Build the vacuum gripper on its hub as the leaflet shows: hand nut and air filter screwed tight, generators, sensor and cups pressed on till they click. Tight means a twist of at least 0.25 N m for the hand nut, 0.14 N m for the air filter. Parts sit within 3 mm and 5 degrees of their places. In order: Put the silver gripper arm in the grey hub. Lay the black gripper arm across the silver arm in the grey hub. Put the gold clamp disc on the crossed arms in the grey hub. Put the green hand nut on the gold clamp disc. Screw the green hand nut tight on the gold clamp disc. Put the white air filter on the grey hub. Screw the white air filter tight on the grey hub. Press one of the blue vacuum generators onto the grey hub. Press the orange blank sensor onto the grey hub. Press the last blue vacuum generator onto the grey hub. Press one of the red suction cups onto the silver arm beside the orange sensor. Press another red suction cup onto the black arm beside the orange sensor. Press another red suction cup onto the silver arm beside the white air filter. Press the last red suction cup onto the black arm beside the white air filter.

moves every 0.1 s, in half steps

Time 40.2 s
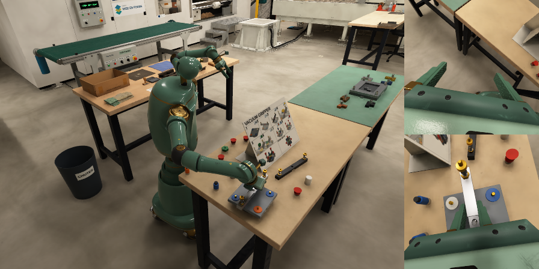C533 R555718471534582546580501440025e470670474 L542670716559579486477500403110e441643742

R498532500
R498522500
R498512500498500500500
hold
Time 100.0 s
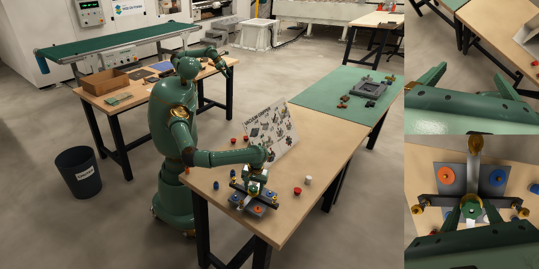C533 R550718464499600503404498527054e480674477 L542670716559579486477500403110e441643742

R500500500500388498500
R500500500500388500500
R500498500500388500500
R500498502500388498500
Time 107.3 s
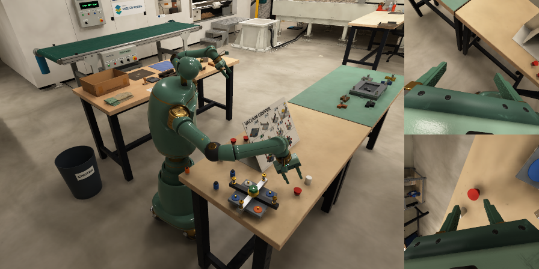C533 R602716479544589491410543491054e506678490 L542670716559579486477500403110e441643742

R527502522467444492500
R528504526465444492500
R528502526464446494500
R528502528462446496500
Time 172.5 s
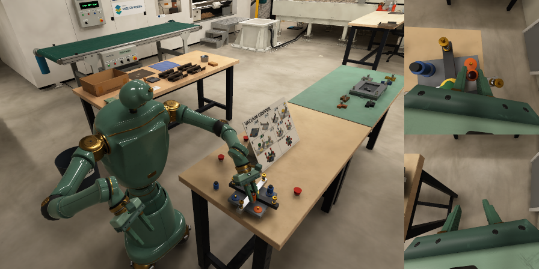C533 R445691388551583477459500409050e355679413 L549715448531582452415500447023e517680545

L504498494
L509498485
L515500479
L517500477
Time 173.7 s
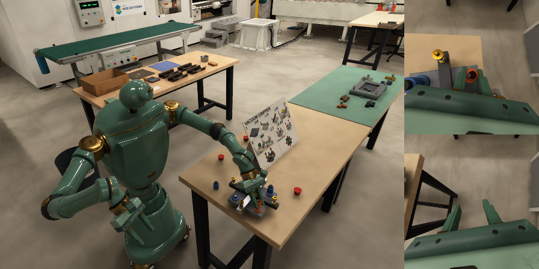C533 R445691388551583477459500409050e355679413 L554718442531582451415500447023e513680536

L498514502
L498510502
L498508502
hold
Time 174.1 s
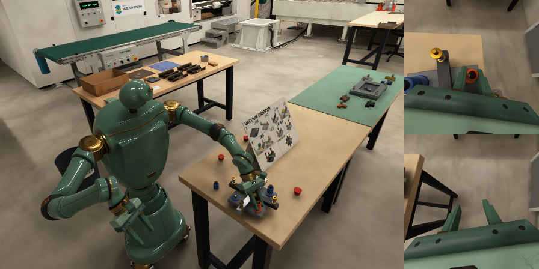C533 R445691388551583477459500409050e355679413 L554720441531582452415501447023e512681536

L498508502
hold
L498506502
L498502502
L498496502
L498494502
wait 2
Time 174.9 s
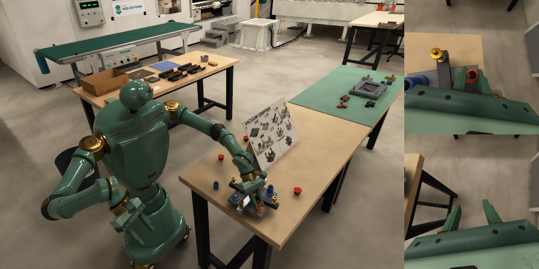C533 R446691387551583477459500409050e355679413 L554720441531582452415501447023e512681536

L498494502500500502537
hold
hold
L498500500
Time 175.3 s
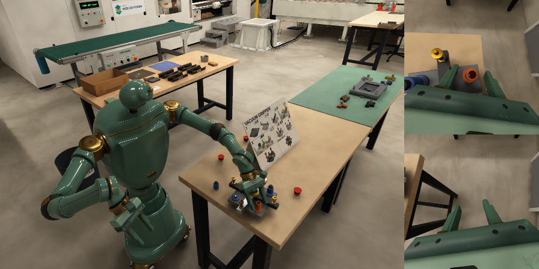C533 R445691388551583477459500409050e355679413 L554719442531582452415501447060e512680536

R507502512500498500500 L498488502
R518506531500494500500 L498466504
R531512554500488498500 L493448518500504500500
R544518574498484498500 L482442539500508500500
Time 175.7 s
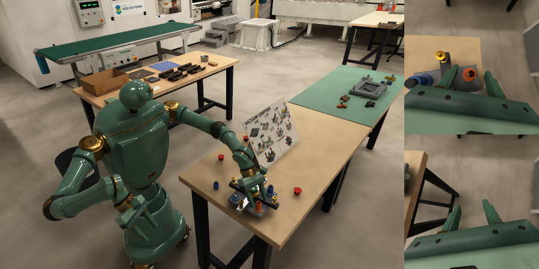C533 R449692394552583479463500407050e357681413 L553713443530582451415500448060e514677538

R551520585498482498500 L476446563500510500500
R555522591500482498500 L467458584500512500500
R555522593500480498500 L461470596500514502500
R553522593500480498500 L460480598502516502500
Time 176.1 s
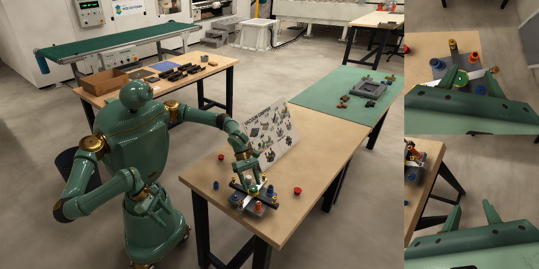C533 R461697413556582486476500403050e365685413 L546703459526582449411500455060e522676557

R553522593500480498500 L460486600502516502500
R555522591500480496500 L460488600502516502500
R555522591500480496500e561526517 L460488600502516502500
R553522591500482498500e563526520 L458488601502516502500
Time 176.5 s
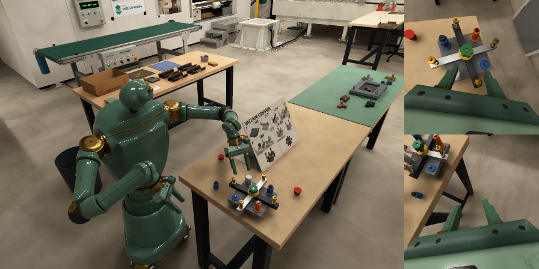C533 R472702432559581494491500400050e378689416 L538701480520582447406500465060e525676579

R553522593500482498500e563520522 L460490598502516502500
R553522593500480498500e559504519 L459494596502514500500
R553522593502480498500e559502521 L467504582502512500500
R553522591502480496500e560508527 L475514557502508502500
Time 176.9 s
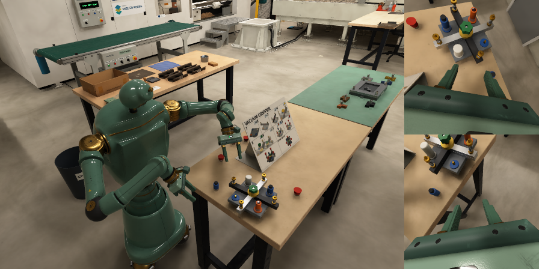C533 R484707453560580503505500400050e391691420 L530699500515582445403501475060e522674599

R553522591500480496500e560500527 L484520535
R553522591500480496500e560500531 L493516516
R551522589500482498500 L496510506500502500500
R551520587502482498500e558502539
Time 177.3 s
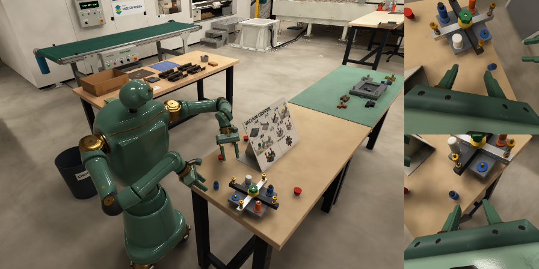C533 R495712472560579512519500402050e405692428 L527703504513583445403500477060e520675605

R544518576502484496500e550494533
R533514558500486496500 L500500500
R522508539500490498500
R513504523
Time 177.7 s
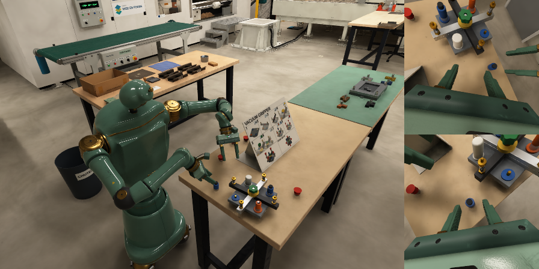C533 R503716486560578518529500404050e414691434 L528703504513583445403500477060e520675605

R507502514
hold
hold
R498498498500498500500
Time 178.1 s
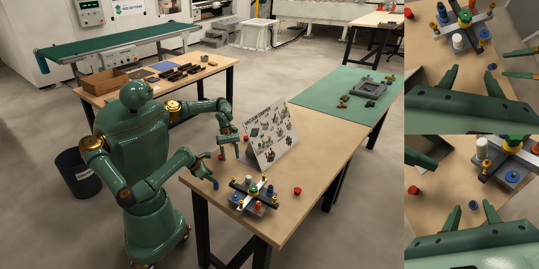C533 R504716487560578518529500404050e415692435 L528703504513583445403500477060e520675605

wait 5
R498500500
hold
hold
hold
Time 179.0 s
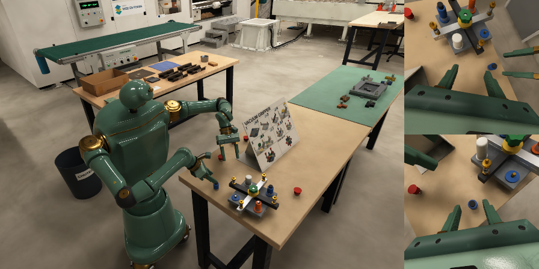C533 R504716487560578519530500405050e415692435 L528703504513583445403500477060e520675605

R506510504
R514524505
R518536507
R518544507
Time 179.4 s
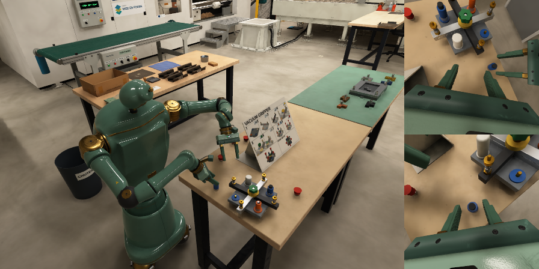C533 R507722488560578519530500405050e416694437 L528703504513583445403500477060e520675605

R512546507
R506544504
R502534500
R500524500
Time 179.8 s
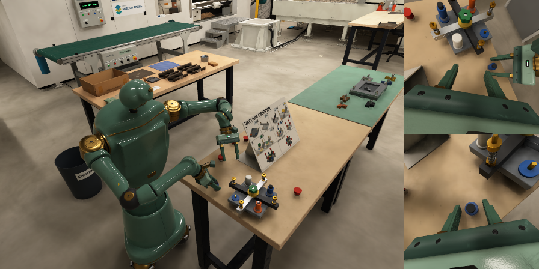C533 R509731489560578519530500405050e415699440 L528703504513583445403500477060e520675605

R498512500
hold
hold
hold
R500500500500502500460
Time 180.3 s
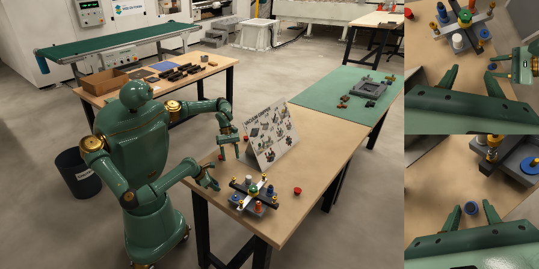C533 R509732489560578519530500405050e415700440 L528703504513583445403500477060e520675605

R500500500500502500460
R500498502500500500470
hold
R500490500
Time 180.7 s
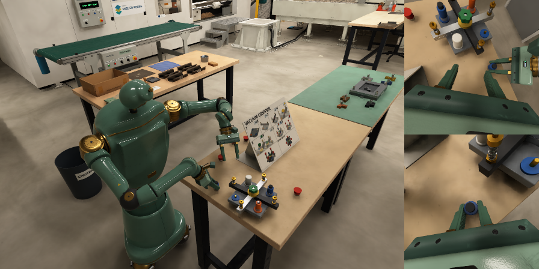C533 R509732489560578519530500405027e415700440 L528703504513583445403500477060e520675605

R498472498
R502460494500502500500
R507458484500506500500e507462488
R509466481500506500500e505464488
